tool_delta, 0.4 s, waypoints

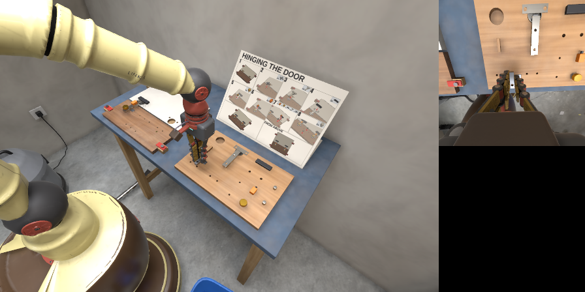R -51 577 451, 1 100 -1, 78 -1 -63, 10. Base. Camera 642, 2 76 65, 100 -2 0

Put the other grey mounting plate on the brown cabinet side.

R519348499501500500490 B500500500
